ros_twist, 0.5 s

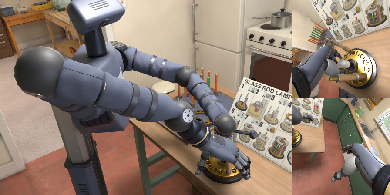R 414 -372 340, 0 0 -100, 100 0 0, 96, tips 15 -12 123, 21 106 124, 4 106 125, -13 107 122, -28 104 102. L 507 -21 111, -13 5 -99, -36 -93 0, 27, tips 15 -18 125, 15 -76 126, 6 -44 74, -10 -40 66, -21 -39 60. Base. Camera 287 -917 892, -8 87 -49, 99 3 -11

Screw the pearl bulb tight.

right_twist: {linear: {x: 0.000, y: 0.000, z: 0.000}, angular: {x: 0.00, y: 0.00, z: 0.00}}
right_gripper: {position: 0.096}
right_thumb: {thumb_x: 0.000, thumb_y: 0.000, thumb_z: 0.000}
right_index: {index_x: 0.000, index_y: 0.000, index_z: 0.000}
right_middle: {middle_x: 0.000, middle_y: 0.000, middle_z: 0.000}
right_ring: {ring_x: 0.000, ring_y: 0.000, ring_z: 0.000}
right_little: {little_x: 0.000, little_y: 0.000, little_z: 0.000}
left_twist: {linear: {x: 0.000, y: 0.000, z: 0.000}, angular: {x: 0.00, y: 0.00, z: 0.00}}
left_gripper: {position: 0.014}
left_thumb: {thumb_x: 0.000, thumb_y: -0.019, thumb_z: 0.000}
left_index: {index_x: 0.000, index_y: 0.022, index_z: 0.000}
left_middle: {middle_x: 0.000, middle_y: 0.000, middle_z: 0.000}
left_ring: {ring_x: 0.000, ring_y: 0.000, ring_z: 0.000}
left_little: {little_x: 0.000, little_y: 0.000, little_z: 0.000}
cmd_vel: {linear: {x: 0.000, y: 0.000}, angular: {z: 0.000}}
